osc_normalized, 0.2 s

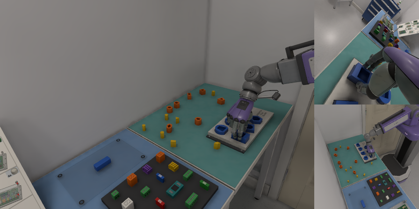R 502 43 782, 0 2 -100, 0 100 2, 33, tips 16 22 122, 24 71 123, 7 71 123, -8 29 64, -17 31 56. Base. Camera 280 704 1272, 63 -62 -47, -72 -69 -6

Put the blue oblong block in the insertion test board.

[-0.004, -0.001, -0.036, 0.000, 0.000, 0.000, 0.59, 0.000, 0.000, 0.000, 0.000, 0.000, 0.000, 0.000, 0.000, 0.000, 0.000, 0.000, 0.000, 0.000, 0.000, 0.000, 0.000, 0.000, 0.000]
